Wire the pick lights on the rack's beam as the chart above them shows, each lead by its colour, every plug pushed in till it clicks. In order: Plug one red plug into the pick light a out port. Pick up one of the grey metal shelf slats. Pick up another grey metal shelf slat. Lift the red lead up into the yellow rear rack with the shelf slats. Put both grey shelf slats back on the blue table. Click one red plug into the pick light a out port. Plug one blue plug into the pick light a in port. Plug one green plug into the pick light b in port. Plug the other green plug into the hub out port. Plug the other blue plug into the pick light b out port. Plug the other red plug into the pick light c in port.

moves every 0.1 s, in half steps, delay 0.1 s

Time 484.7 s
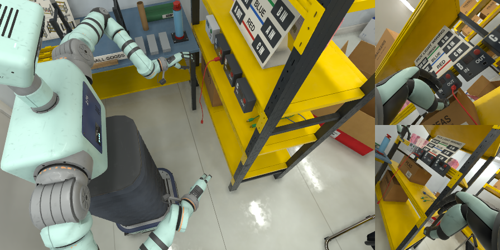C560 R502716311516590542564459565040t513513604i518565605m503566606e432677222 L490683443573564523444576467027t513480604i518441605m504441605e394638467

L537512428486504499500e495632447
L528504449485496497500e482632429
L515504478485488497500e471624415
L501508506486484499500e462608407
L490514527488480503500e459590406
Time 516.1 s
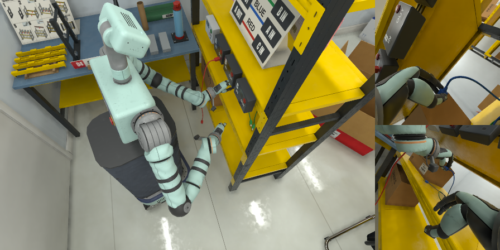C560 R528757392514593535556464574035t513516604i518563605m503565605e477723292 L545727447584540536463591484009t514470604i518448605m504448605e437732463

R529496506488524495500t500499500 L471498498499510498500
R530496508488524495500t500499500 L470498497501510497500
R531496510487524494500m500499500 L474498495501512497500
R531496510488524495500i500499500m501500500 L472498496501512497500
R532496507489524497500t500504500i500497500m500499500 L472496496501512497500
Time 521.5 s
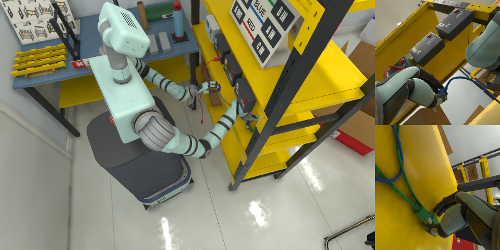C560 R576766399507593463598501521028t512519604i517559605m503560605e501730354 L525727443592537508463593496009t514470604i518448605m504448605e418732482

R499498505
R500498504
hold
R498498497
R498498492t500503500i500499500m500498500
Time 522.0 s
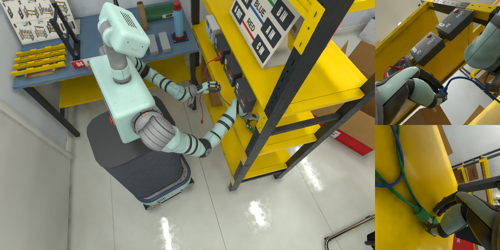C560 R576766400507593463598502521028t512519604i518559605m503560605e501730355 L525727443592537508463593496009t514470604i518448605m504448605e418732482

R496498493i500499500m500500501
R494500494t501508498i499495499m500498499
Rt501514496i499490498m500495499
Rt502517495i500488497m500494498
Rt501510497i500493498m500496499
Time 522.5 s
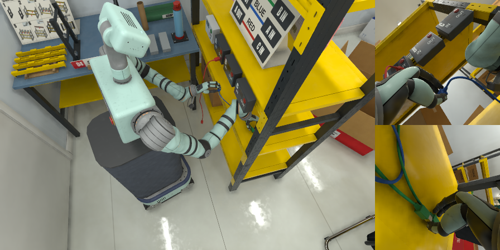C560 R575766399507593463598502521016t513527603i517555604m503557604e501730354 L525727443592537508463593496009t514470604i518448605m504448605e418732482

Rt500504499i500496499m500499500
Rt500505499i500494499m500498500
hold
Rt501507498i500493498m500497499
Rt501509497i500492498m500497499
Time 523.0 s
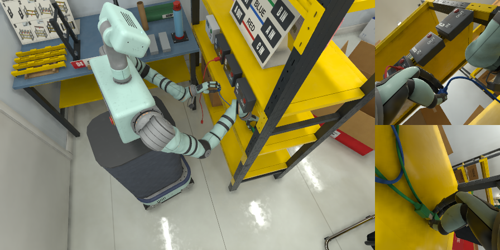C560 R575766399507593463598502521011t513530603i518553604m503555604e501730354 L525727443592537508463593496009t514470604i518448605m504448605e418732482

Rt502511496i500491497m500496499
Rt502512496
Rt502513496i499490497m500495499
hold
Rt501513495
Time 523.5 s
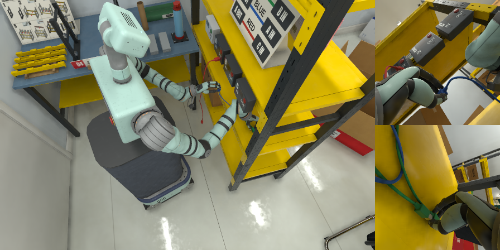C560 R575766399507593463598502521010t513531603i518552604m503554604e501730354 L525727443592537508463593496009t514470604i518448605m504448605e418732482

R499496498t502514494i500489496m501495498
R498490497 L495496499500502500500
R495482496 L490496499
R492476493500500496500 L485496497501504497500
R487474489501500490500 L482496497500506496500
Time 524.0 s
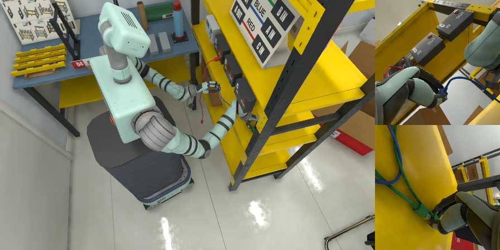C560 R575765398506593463598502521009t514531603i518552605m504553605e500730354 L524727443592537508463593496009t514470604i518448605m504448605e417732482

R477476484504500484500e483516466 L477496497500506496500
R465482476506500478500 L475496496501508497500
R461484472506500475500 L475494496501508497500e490488522
R459482473506500475500 L475494496500508496500
R457482479506496478500 L477496497500508496500
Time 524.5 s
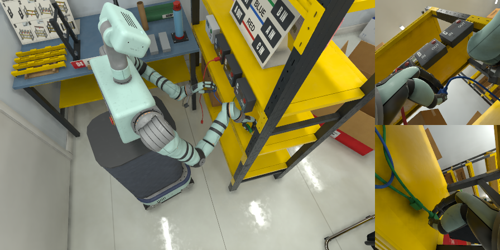C560 R568759393522592467596484521009t514531603i518552605m504553605e493736344 L519726442594534502466594499009t514470604i518448605m504448605e413730486

R459482482505490481500 L476496498500508496500
R462480483506488483500 L476494498501508497500
R462478483507488484500 L476496495501508497500
R460476484507488484500e481496444 L476496495500508496500
R458476483506486483500 L476496498500508496500
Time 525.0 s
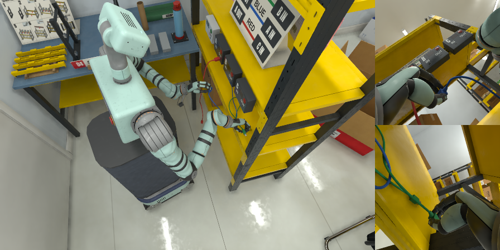C560 R558754389541588476590466528009t514531603i518552605m504553604e484738329 L512725441595531494469595502009t514470604i518448605m504448605e409728491

R458478483506486483500 L473494497500508496500
R460478484507488484500 L474494495499508498500
R465478488505488485500 L477496497499506498500
R469480490505490488500 L480496498500506496500t501489496i500507498m500505498
R477484493504492491500 L485496497
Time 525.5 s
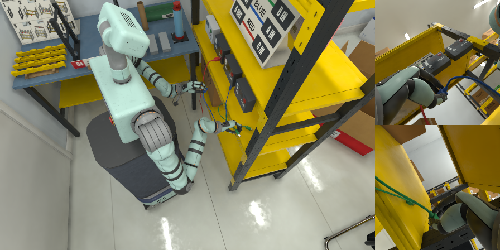C560 R548748385557581487579450536009t514531603i518552605m504553604e478736314 L506725440595528488472596503009t514470604i518448605m504448605e404725494

R484490496503494494500 L490496499
R491494496 L495496499500502500500
R496496498
hold
hold
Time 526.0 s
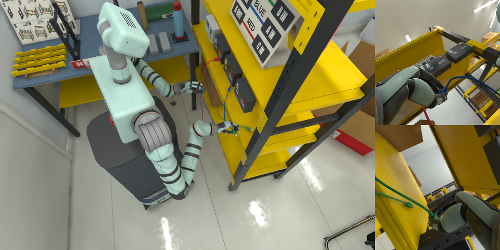C560 R544746384561579491575446538009t514531603i518552605m504553604e476734309 L504724440595527485473596504009t514470604i518448605m504448605e403724495

hold
hold
hold
hold
B499504496
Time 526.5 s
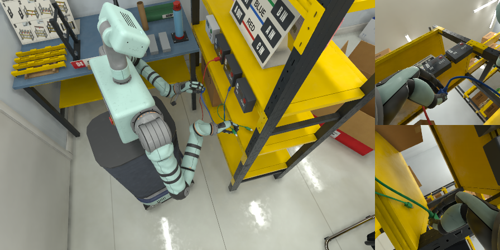C560 R544746384561579491575446538009t514531603i518552605m504553604e476734309 L504724440595527485473596504009t514470604i518448605m504448605e403724495

B495515483
R497496502499500498500 B491529466
B489541452
B487549444
B486550443
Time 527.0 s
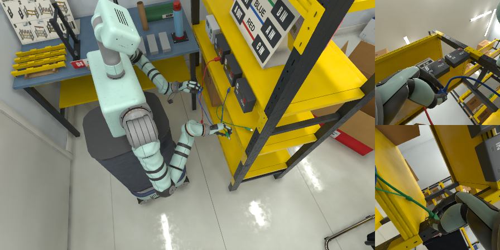C560 R533746380560578484579445529009t514531603i518552605m504553604e460735313 L499724440593527474474596507009t514470604i518448605m504448605e405724505

B488544449
B491534460
B494520476
hold
hold
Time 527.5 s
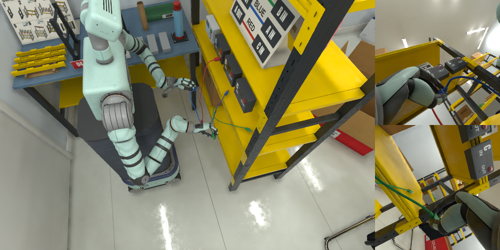C560 R517745378557578475582445517009t514531603i518552605m504553604e432734323 L493724443588527460475596510009t514470604i518448605m504448605e411724522

hold
hold
hold
Rt503514495i499488496m500496499
hold
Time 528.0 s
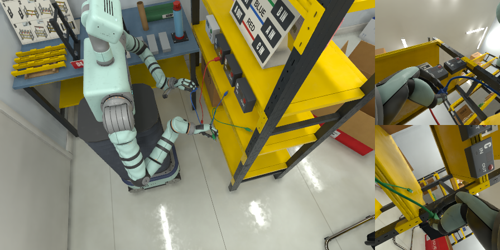C560 R518746378557578475582445517009t514531603i518552605m504553604e432734323 L493724442588527461475596511009t514470604i518448605m504448605e411724522

hold
hold
hold
hold
L495494507499502498500
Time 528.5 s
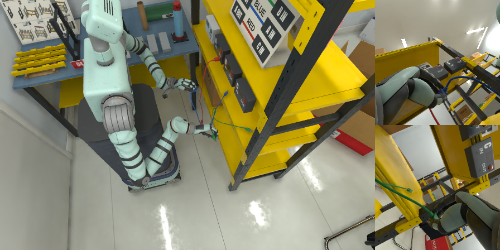C560 R518746378557578475582446517009t515530603i518551605m504553605e432734323 L493724442588527461475596511009t514470604i518448605m504448605e411724522

L494490517498506497500
L493486527497510495500
L491480533496514493500
L488474539494516494500
L488472544493518492500t502489497
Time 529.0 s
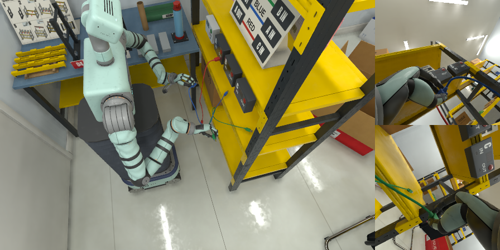C560 R518746378557578475582446517009t515530603i518551605m504553605e432734323 L492721448585523452480597510009t514470604i518448605m504448605e411718528

L490472543494520490500t502488496i499508497
L493472539494518490500t502486495i499509497
L493470536493518492500t502484494i499510496m500506497
L492468535493520492500t502484493i499511496
L496464533494518490500t501485495i500510497m500505498
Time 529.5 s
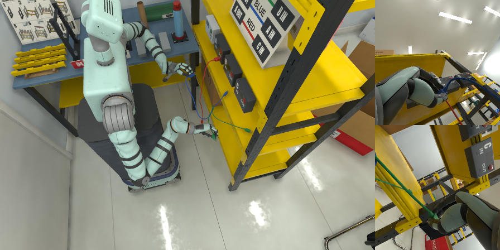C560 R518746378557578475582446517009t515530603i518551605m504553605e432734323 L489713459576513436489599507009t515470604i518448605m503449605e412703539

Rt501515494 L501460530494518490500t501484493i500511496
L506456531493518492500t500489496i500507498m500503499
L512452532493516492500
L515452530495516491500
L519454528495518491500e524468505
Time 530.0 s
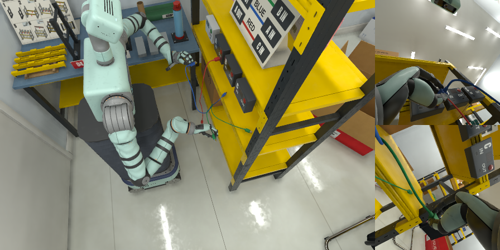C560 R518746378557578475582446517009t514530603i518551605m504553605e432734323 L491701468565504424497600502009t515470604i518448605m503448605e414692543

L523460524493518492500
L526466517493516492500
L532472511496512493500
L535478508497508495500t501487495i499509497m500504498
L535482505498506497500t501485494i499510496m500505498
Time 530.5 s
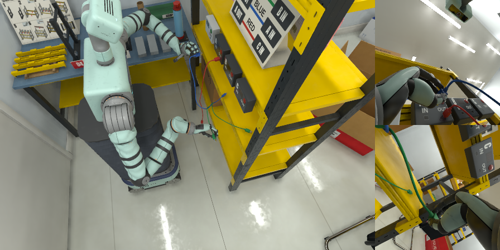C560 R518746378557578475582446517009t514530603i518551605m504553605e432734323 L499692473552496415504600498009t515470604i518448605m503448605e421686543

L535484505499504498500t501484494i499511496m500506498
L530490503
L521494500
L509494499499500498500m501505498
Lt501486495i499509497m501504498
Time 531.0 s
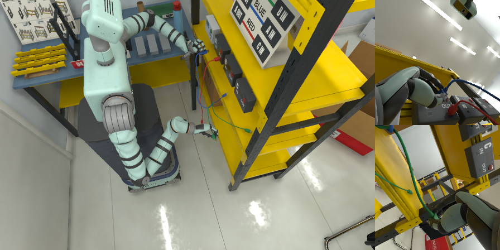C560 R518746378557578475582446517009t514530603i518551605m504553605e432734323 L507690474550494413506600496009t515470604i518448605m503449605e428687540

Lt500489496i499507497m501503498
hold
Lm500504499
Li500508498
hold
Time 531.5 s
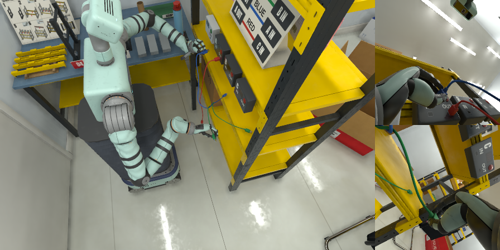C560 R518746378557578475582446517009t514530603i518551605m504553605e432734323 L507690474550494413506600496009t514470604i518448605m503448605e428687540

hold
hold
hold
hold
hold
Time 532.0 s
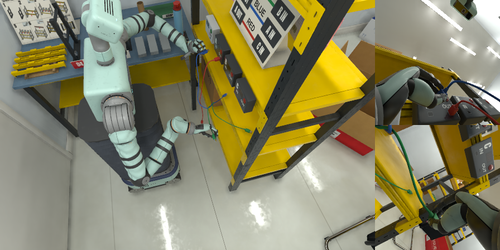C560 R518746378557578475582446517009t514530603i518551605m504553605e432734323 L507690474550494413506600496009t514470604i518448605m503448605e428687540

hold
hold
hold
hold
hold
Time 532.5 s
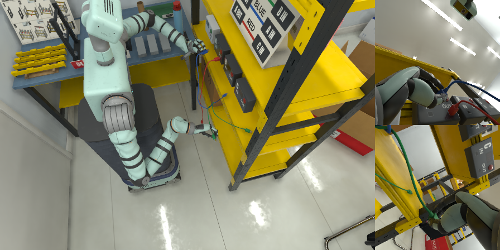C560 R518746378557578475582446517009t514530603i518551605m504553605e432734323 L507690474550494413506600496009t514470604i518448605m503448605e428687540

hold
hold
hold
hold
hold
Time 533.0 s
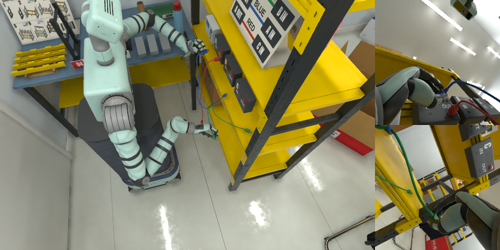C560 R518746378557578475582446517009t514530603i518551605m504553605e432734323 L507690474550494413506600496009t514470604i518448605m503448605e428687540

hold
hold
hold
hold
hold
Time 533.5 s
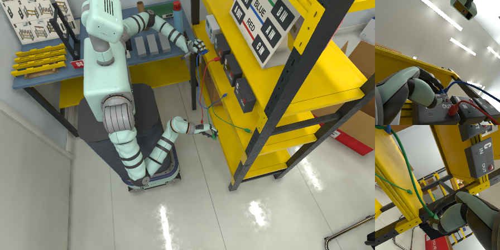C560 R518746378557578475582446517009t514530603i518551605m504553605e432734323 L507690474550494413506600496009t514470604i518448605m503448605e428687540

hold
hold
hold
hold
hold
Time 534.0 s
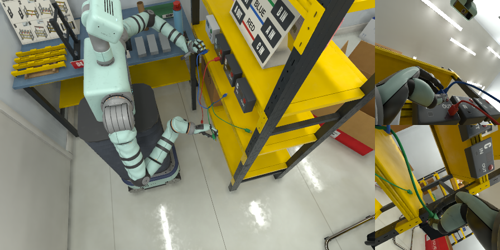C560 R518746378557578475582446517009t514530603i518551605m504553605e432734323 L507690474550494413506600496009t514470604i518448605m503448605e428687540

hold
hold
hold
hold
hold
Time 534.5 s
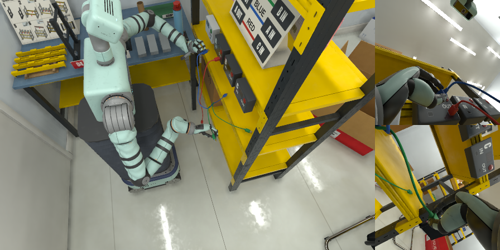C560 R518746378557578475582446517009t514530603i518551605m504553605e432734323 L507690474550494413506600496009t514470604i518448605m503448605e428687540

hold
hold
hold
hold
hold
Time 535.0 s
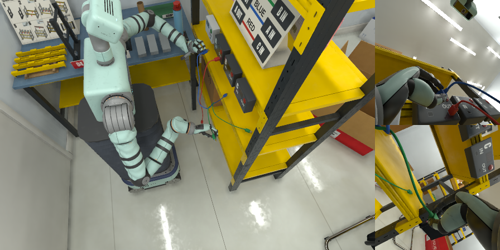C560 R518746378557578475582446517009t514530603i518551605m504553605e432734323 L507690474550494413506600496009t514470604i518448605m503448605e428687540

hold
hold
hold
hold
hold
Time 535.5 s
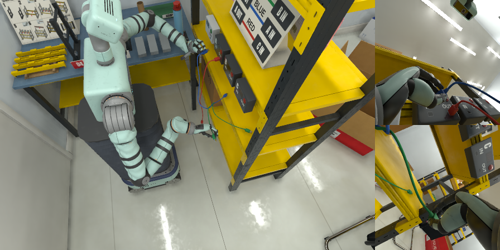C560 R518746378557578475582446517009t514530603i518551605m504553605e432734323 L507690474550494413506600496009t514470604i518448605m503448605e428687540

R499498503500498500500
R503498510501494497500
R507498524502486492500e506498499
R509498536505478488500e504500500
R511494547507472484500e504500500
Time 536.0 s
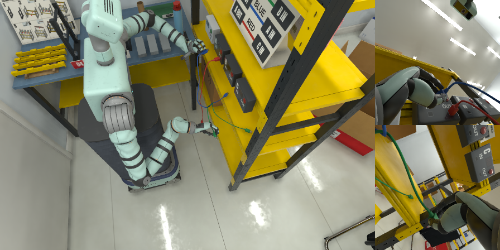C560 R520746382562576481578442523009t514530603i518551605m504553605e433734323 L507690474550494413506600496009t514470604i518448605m503448605e428687540

R513490555508466482500e504500502
R511486558510460481500e499502505 L499496498
R505482560514458480500e492506509
R502478559516456479500e484512521
R500472556518456480500e479516531
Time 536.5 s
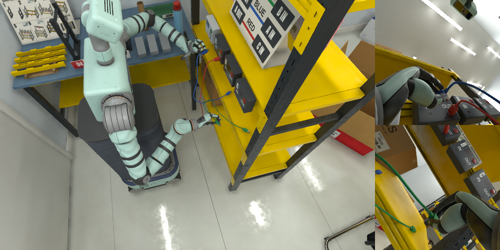C560 R523742399576564512556427540009t514530603i518551605m504553605e433735325 L507690474550494413506600496009t514470604i518448605m503448605e428687540

R495468551519456482500e480518537
R490460550524454481500
R484446551530446480500
R476430551537438481500e547494501
R470416540544434484500e573480478
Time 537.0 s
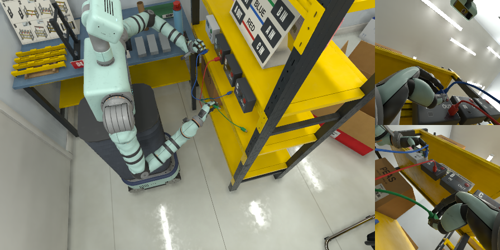C560 R521731417569543559522411540009t514531603i518551605m504553605e430739332 L507690474550494413506600496009t514470604i518448605m503448605e428687540

R466404522546436487500e582472471
R462400506545440494500e576468472
R461400488543448498500e563466473
R464410475538456501500
R470428469530466503500e529476478
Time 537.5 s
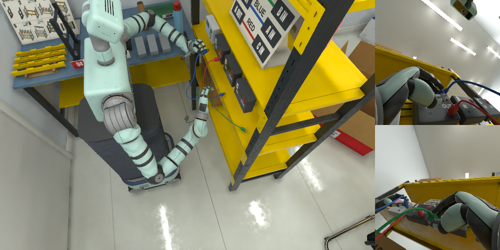C560 R510704422528506596502400506009t514531603i518551605m504553605e449731325 L507690474550494413506600496009t514470604i518448605m503448605e428687540

R481454476517480502500
R493480488507492500500
R498492497
hold
hold
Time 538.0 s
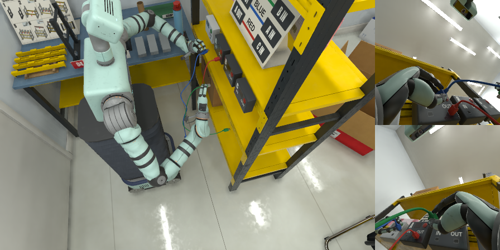C560 R506696418515496599503400495009t513531603i518551605m504553605e452728321 L507690474550494413506600496009t514470604i518448605m503448605e428687540

hold
hold
hold
hold
hold
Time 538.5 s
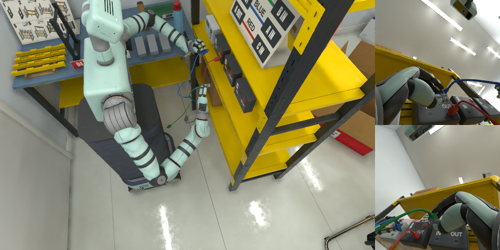C560 R506696418515496599503400495009t513530603i518551605m504553605e452728321 L507690474550494413506600496009t514470604i518448605m503448605e428687540

hold
hold
hold
hold
hold
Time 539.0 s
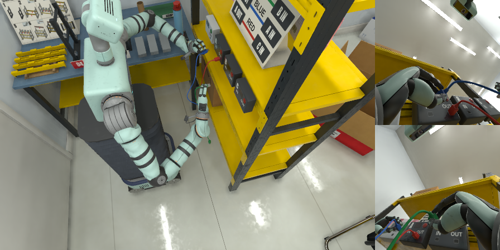C560 R506696418515496599503400495009t513530603i518551605m504553605e452728321 L507690474550494413506600496009t514470604i518448605m503448605e428687540

hold
Rt504515494
hold
hold
hold
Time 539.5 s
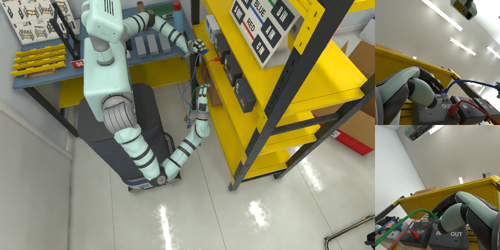C560 R506696418515496599503400495009t514530603i518551605m504553605e452728321 L507690474550494413506600496009t514470604i518448605m503448605e428687540

hold
hold
hold
hold
hold
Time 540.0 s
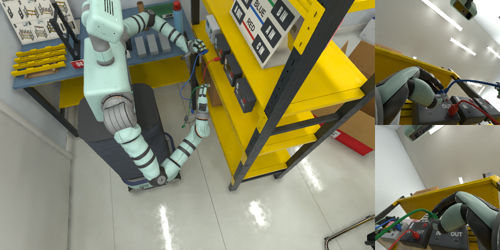C560 R506696418515496599503400495009t514530603i518551605m504553605e452728321 L507690474550494413506600496009t514470604i518448605m503448605e428687540

hold
hold
hold
hold
hold
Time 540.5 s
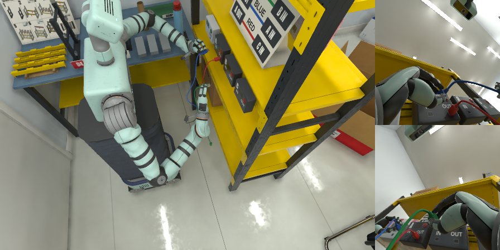C560 R506696418515496599503400495009t514530603i518551605m504553605e452728321 L507690474550494413506600496009t514470604i518448605m503448605e428687540

hold
hold
hold
hold
hold
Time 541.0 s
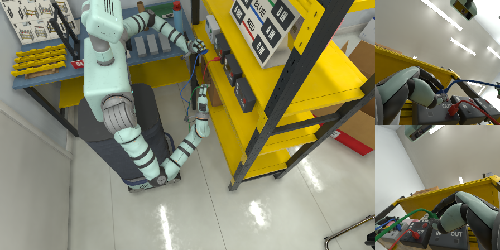C560 R506696418515496599503400495009t514530603i518551605m504553605e452728321 L507690474550494413506600496009t514470604i518448605m503448605e428687540

hold
hold
Lt502489496
hold
hold
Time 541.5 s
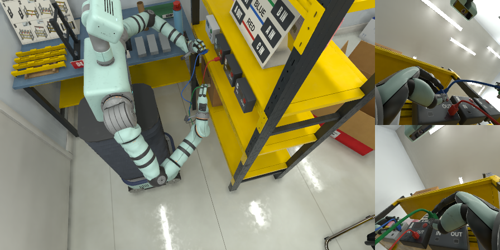C560 R506696418515496599503400495009t514530603i518551605m504553605e452728321 L507690474550494413506600496009t514470604i518448605m503448605e428687540

hold
hold
hold
hold
hold
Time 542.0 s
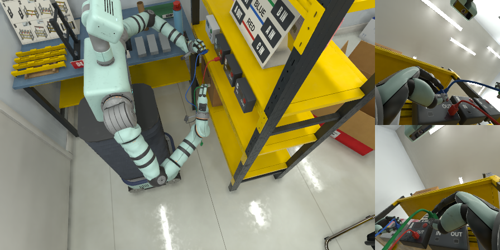C560 R506696418515496599503400495009t514530603i518551605m504553605e452728321 L507690474550494413506600496009t515470604i518448605m503448605e428687540

hold
hold
hold
hold
hold
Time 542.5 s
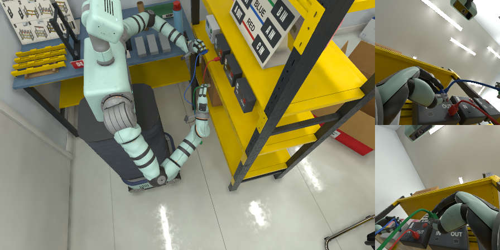C560 R506696418515496599503400495009t514530603i518551605m504553605e452728321 L507690474550494413506600496009t515470604i518448605m503448605e428687540

hold
hold
hold
hold
Lt500489496
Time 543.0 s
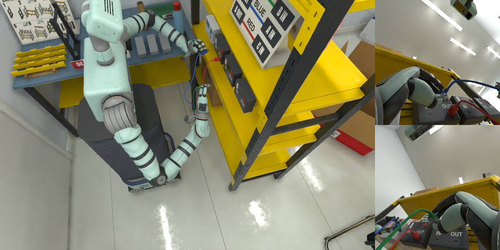C560 R506696418515496599503400495009t514530603i518551605m504553605e452728321 L507690474550494413506600496009t515470604i518448605m503448605e428687540

hold
hold
hold
hold
hold
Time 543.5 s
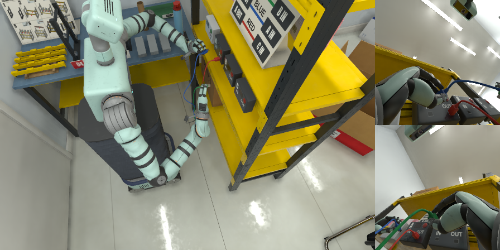C560 R506696418515496599503400495009t514530603i518551605m504553605e452728321 L507690474550494413506600496009t514470604i518448605m503448605e428687540

hold
hold
hold
hold
hold
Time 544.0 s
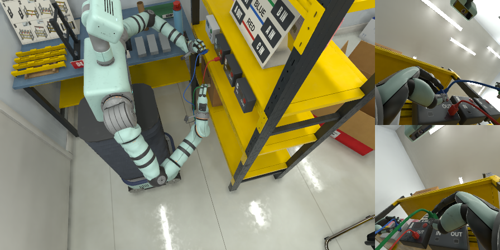C560 R506696418515496599503400495009t514530603i518551605m504553605e452728321 L507690474550494413506600496009t514470604i518448605m503448605e428687540

hold
hold
hold
hold
hold
